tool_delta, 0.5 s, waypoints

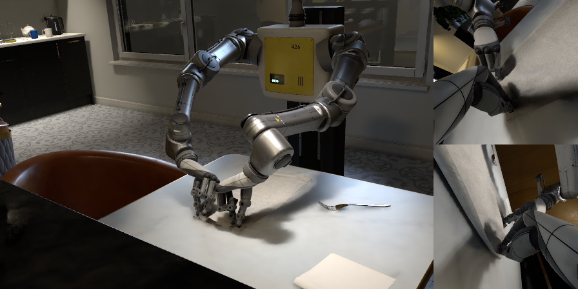R -76 569 1090, -16 75 -65, 83 -25 -49, 0, tips 17 43 134, 18 59 135, 7 49 68, -11 47 60. L 10 570 1032, -10 99 -13, 83 1 -56, 0, tips 16 -38 136, 19 -52 135, 7 -47 73, -11 -44 65. Camera 588, -2 33 94, 100 6 0

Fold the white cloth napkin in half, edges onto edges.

R496501493503502499500t501509497i501494498m500499501r500500500 L500499492501501498500t504468488i504521490m500499495r500498496
